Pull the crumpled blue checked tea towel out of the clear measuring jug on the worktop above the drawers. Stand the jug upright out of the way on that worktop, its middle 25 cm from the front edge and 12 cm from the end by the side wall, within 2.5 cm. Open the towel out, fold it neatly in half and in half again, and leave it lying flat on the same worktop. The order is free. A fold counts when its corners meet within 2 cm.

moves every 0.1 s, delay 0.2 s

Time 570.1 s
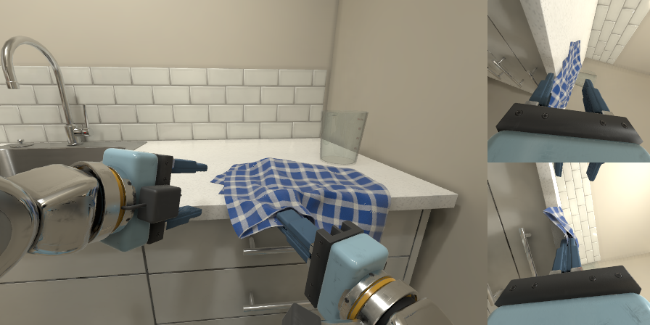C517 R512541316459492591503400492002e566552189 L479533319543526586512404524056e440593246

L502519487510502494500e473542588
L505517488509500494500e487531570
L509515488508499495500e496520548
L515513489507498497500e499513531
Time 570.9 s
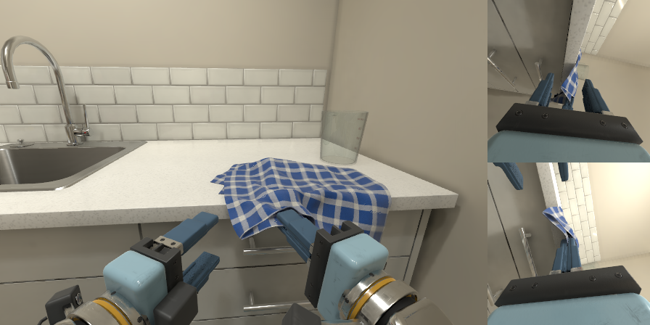C517 R512541316459492591503400492002e566552189 L487547310542500591500400500056e430614284

L510504495502499499500e502496510
L505501497501500500500e501498506
hold
hold
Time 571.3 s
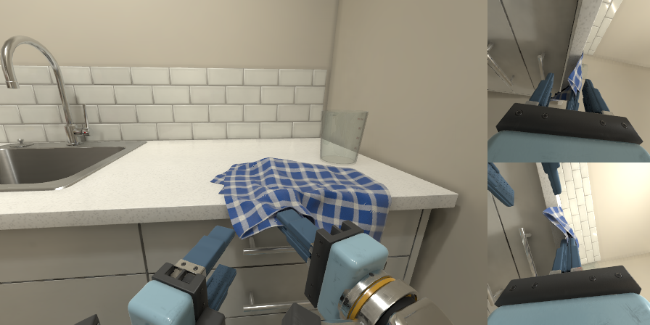C517 R512541316459492591503400492002e566552189 L491550308539496592498400497056e430612288

L500498499500500500500
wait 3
R500498498500499500500
R500498496500498500500
R501499495500498500500
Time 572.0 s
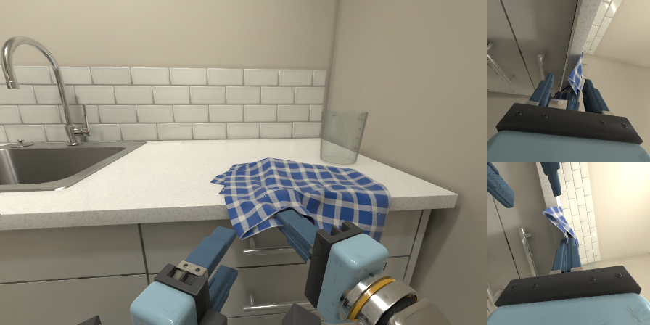C517 R512541316459492591503400492002e566552189 L492549308539497592498400497056e430612288

R501499495500497500500
R500499495500497500500
R500499496
R500499497500499500500
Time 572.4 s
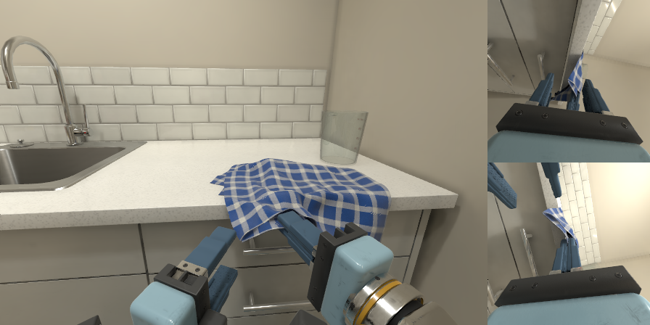C517 R512541314456492589503400492002e570554189 L492549308539497592498400497056e430612288

R500498498500499500500
hold
hold
hold
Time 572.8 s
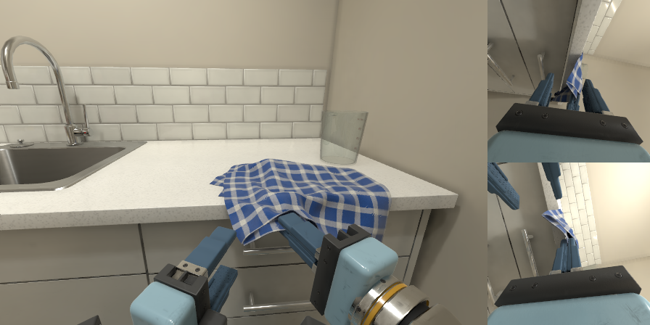C517 R512541314455492589504400493002e571555189 L492549308539497592499400497056e430612288

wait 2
L497497500499501500500
L494494502498501501500
L489491505497502502500
L485488507495503502500
L482487508494504503500
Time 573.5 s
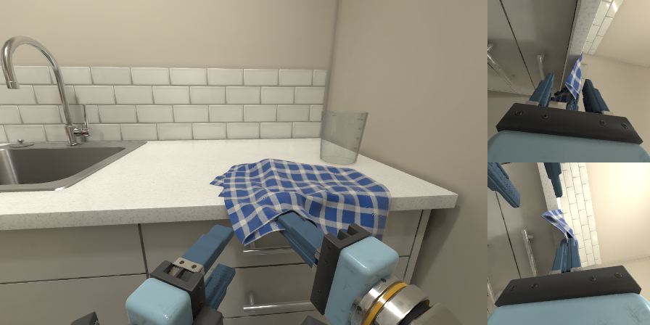C517 R512541314454492589504400492002e571555189 L490548308540499592499400499056e431611289

L482486508494504503500
L485484509493503503500
L488482511492501504490
L493480512491498505500
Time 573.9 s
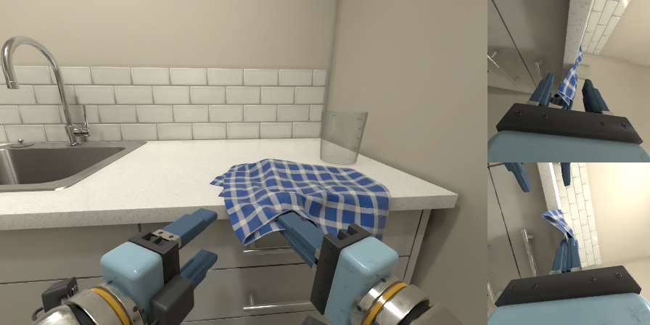C517 R512541314454492589504400492002e571555189 L483543312546508589503400507056e432607290

L497479513490497505485e508467485
L499477514489496505500e510464479
L499476515489496506489e512463474
L499478516489495505500e515463474
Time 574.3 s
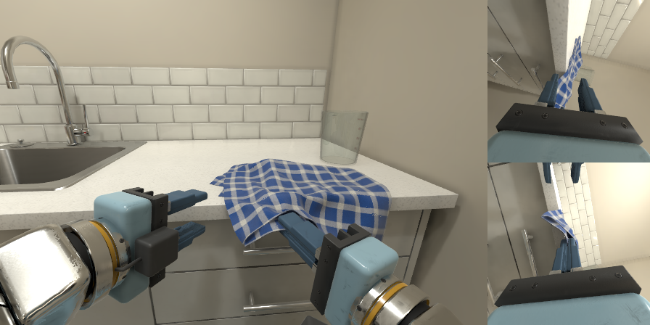C517 R512541314454492589504400492002e571555189 L480536317543523587510403521036e435594285

L500480516490495504489e517465477
L502483518491495504500e518467481
L505485520492494504493e519469485
L506488522492494503500e520472487
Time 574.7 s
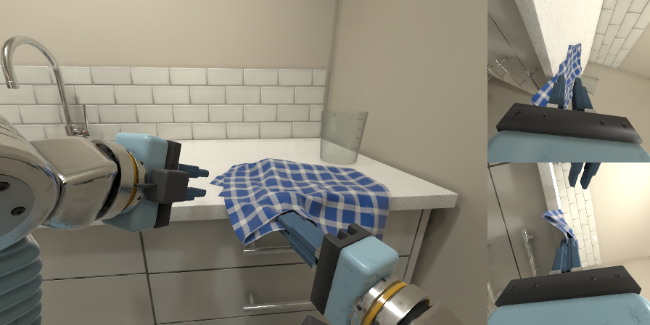C517 R512541314454492589504400492002e571555189 L480528324536540584515408537014e442580276

L507490521493494502495e520475489
L505492517495495502500e517480492
L503494511497496501500e511486495
L501496505e506493497
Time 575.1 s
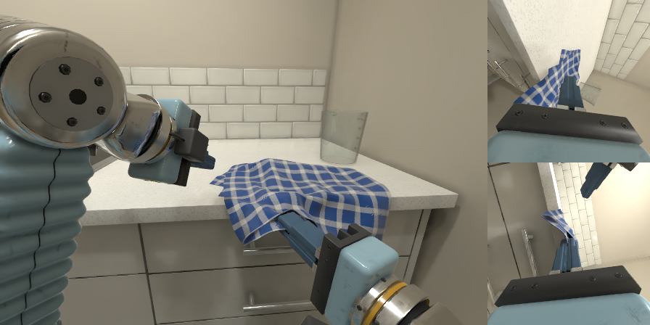C517 R512541314454492589504400492002e571555189 L482524333528551581516414549000e449569272

L501498501
hold
hold
hold
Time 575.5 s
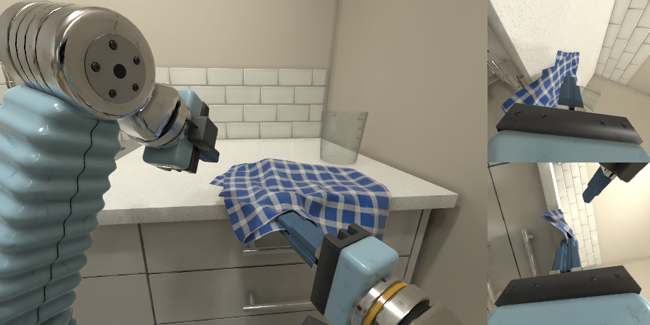C517 R512541314454492589504400493002e571555189 L483523336525553581515415551000e451568271

L502499504498498501500e505494496
L503499512496496502500e512487494
L506500522493494502500e518481501
L508501529491492502500
L510501534490490502500
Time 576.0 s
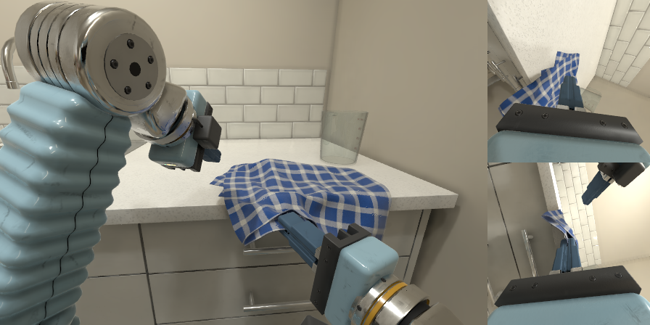C517 R512541314454492589504400492002e571555189 L484523339521556580515417554000e455564270

L510501535490490502500
L509502534489490502500e535476520
L509503534489490501500e538477521
L509505532491491501500
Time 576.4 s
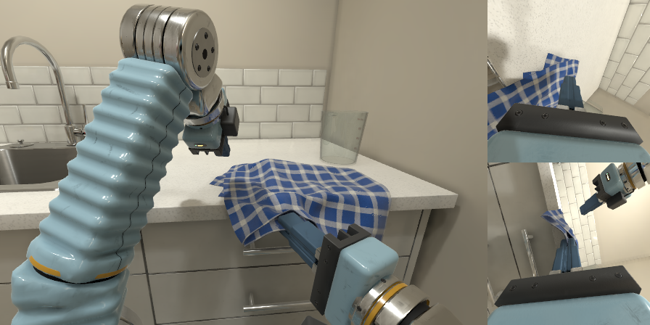C517 R512541314455492589504400492002e571555189 L488524353510568573509427567000e467554278

L509509532492492501500
L509512531492493500500
L509513529493493500500
L508514525494494500500
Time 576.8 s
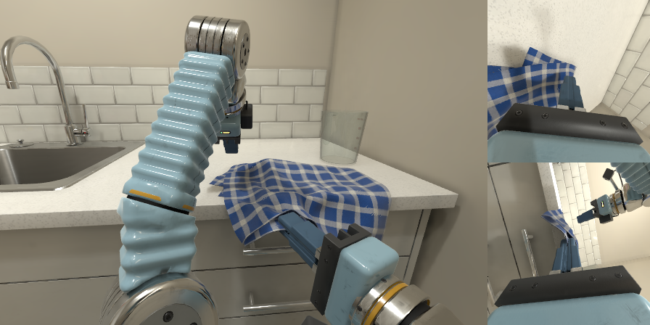C517 R512541314455492589504400492002e571555189 L492528367501578563501437578000e479548288

L507514520495495500500
L504515513495496500500
L502515508497497500500
L500513504498499500500
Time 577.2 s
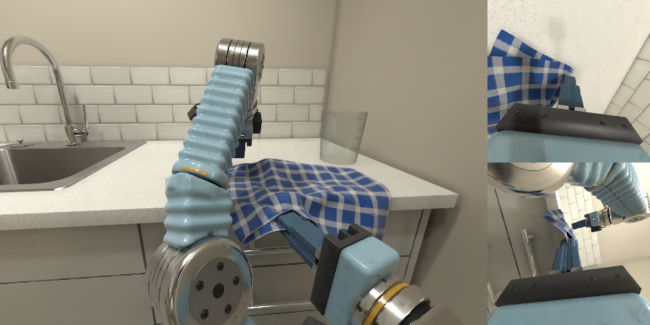C517 R512541313455492589504400493002e571555189 L495534376497583556494444583000e485547295

L500508502499500499500
L500503500
L500500499
hold
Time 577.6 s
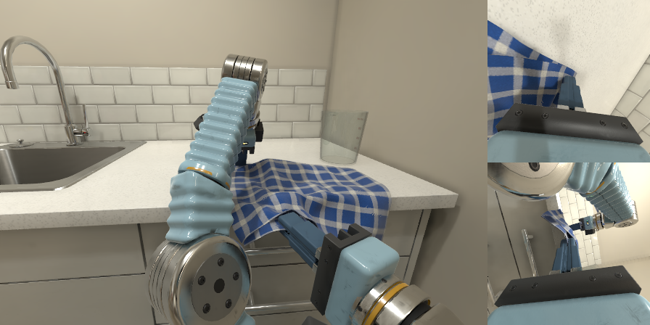C517 R512541313454492589504400493002e571555189 L495539378496585553493447584000e483548295

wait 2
L500499499
L500500499
L499501499
hold
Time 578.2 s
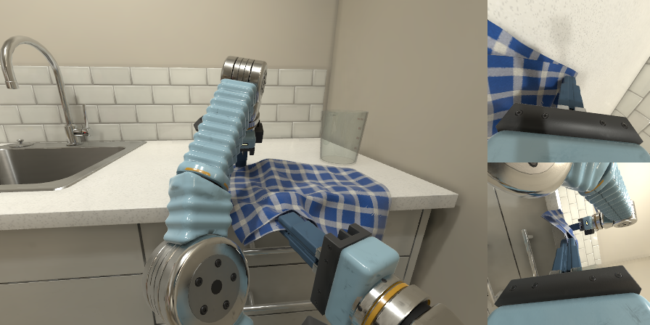C517 R512541313454492589504400492002e571555189 L495540378496585553493447584000e482548294

L499500499
hold
L499499500
R500499498 L499499502
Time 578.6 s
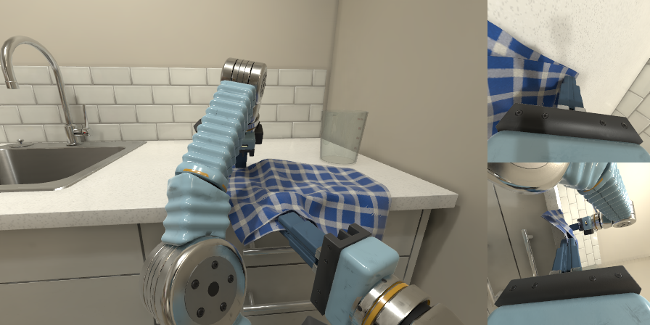C517 R512541314454492589504400492002e571555189 L495540378496585553493447584000e482548294

L499499503
R499499497 L499499503
R499499497 L499499503
R500499497 L499499503
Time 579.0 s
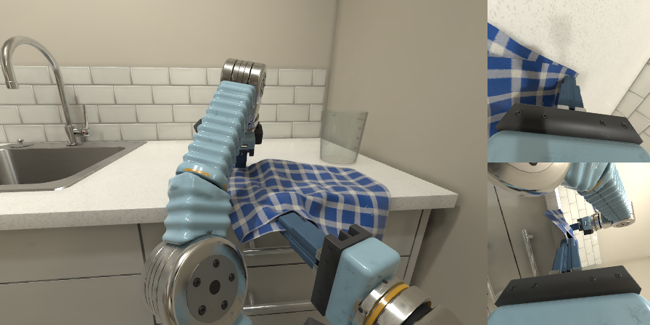C517 R512541313455492589504400492002e571555188 L495540379496585553493447584000e482548295

hold
hold
hold
hold
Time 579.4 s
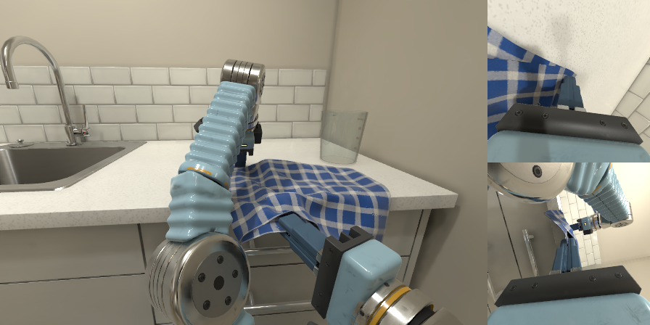C517 R512541313455492589504400492002e571555188 L495541380496585553493447584000e483548296

hold
L499499500
L499499501
L499499502
L499499504
L499499505
L499499505
L498499504
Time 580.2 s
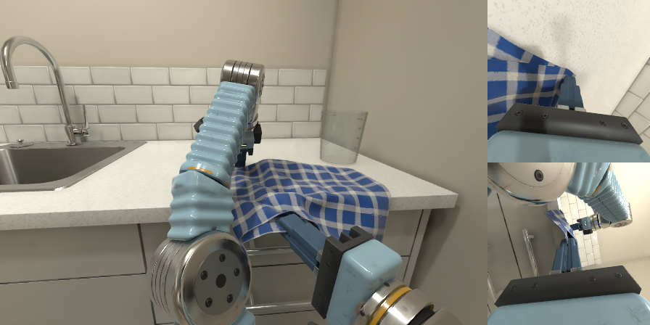C517 R512541313455492589504400492002e571555188 L495541382496585553493447584000e484548297

L498499503
L499499502
hold
hold
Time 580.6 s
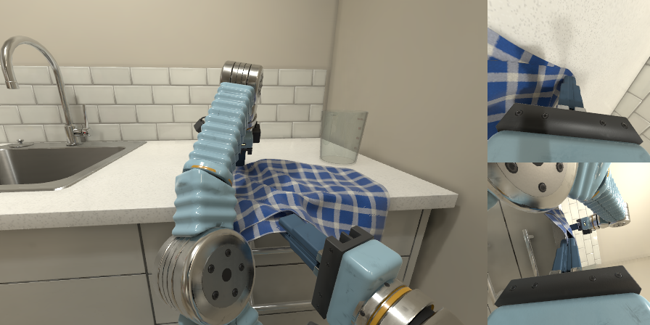C517 R512541313454492589504400492002e571555188 L494541383496585553493447584000e485548298

hold
R498498499 L500499498
R497498500 L500499497
R496499500 L500499496
R497499501 L500499496
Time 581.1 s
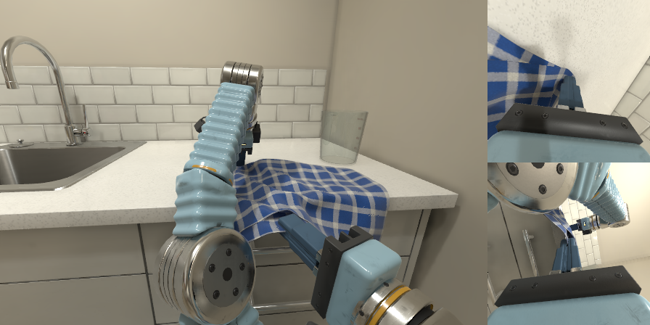C517 R512541313454492589504400492002e571555188 L494541383496585553493447584000e484548298

R496499500 L500499496
R496498500 L500499496
hold
hold
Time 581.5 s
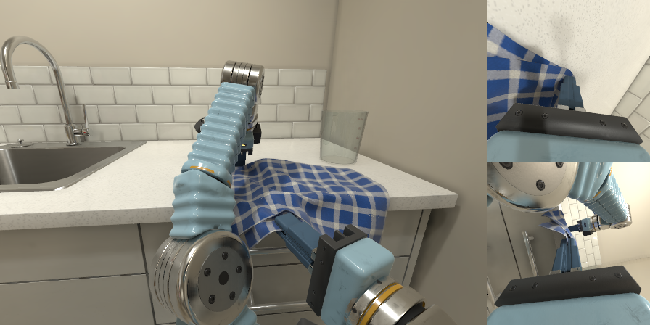C517 R510541313454492589504400493002e570554189 L495541382496585553493447584000e484548297

hold
R500499499
hold
L500497498
L499494498
L498488497501501500500
L497482496503501501500
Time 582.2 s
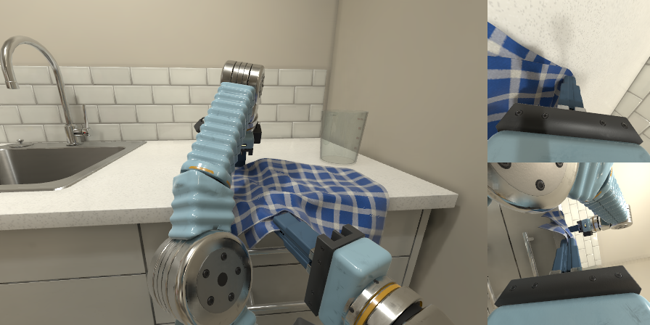C517 R510541313454492589504400492002e570554189 L495540382496585553493447584000e484548297

L497478492504502501500
L495477488505503500500
L493479482506505500500
L491481474507507500500
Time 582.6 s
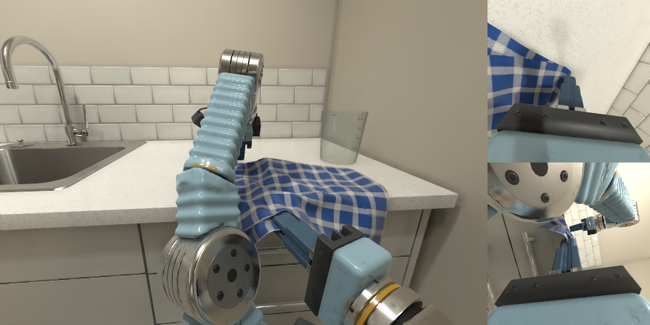C517 R510541313454492589504400492002e570554189 L494534380497583556495444582000e486547297

L490483466508508500500
L490485462509509500500
L490486461509509499500
L490486460509509499500
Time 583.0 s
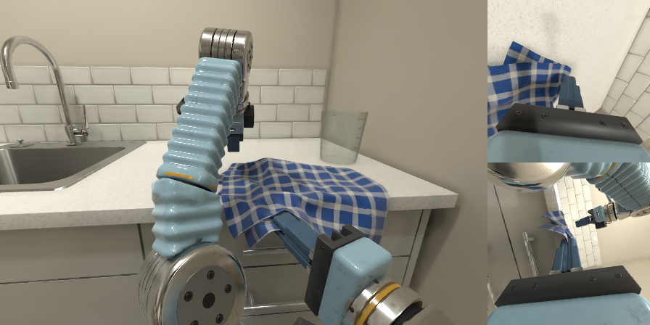C517 R510541313454492589504400492002e570554189 L490527369502576565503435576000e477549286

L490488461509509499500
L490490461509510498500
L491494464509510498511
L491499465509509497500
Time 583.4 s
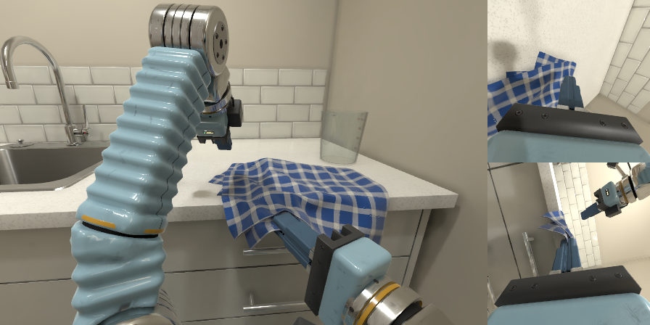C517 R510541313454492589504400492002e570554189 L486522353512567573511426566000e466554274

L491504466510509497518
L491507467510509497500e467533482
L491508468510509497510
L491508468510509496500
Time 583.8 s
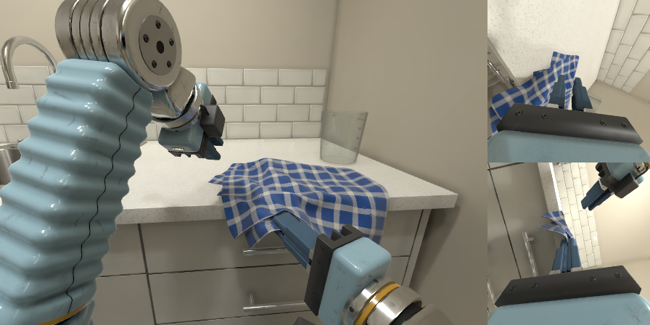C517 R510541314454492589504400493002e570554189 L483522340524556580516417553021e454565265

L491508469510509496510
L493509471510508496500
L496512474510507495509
L498515477510505495500
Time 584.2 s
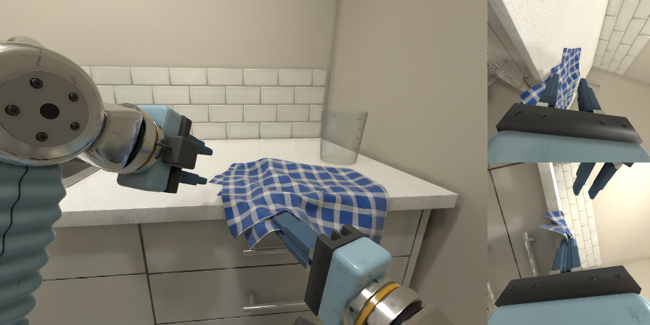C517 R510541314454492589504400493002e570554189 L479526327536542583517409539041e443579260

L500518481510504495509
L501519484510503495500
L503520485509503495500e481544516
L504520485510503495500e479542556
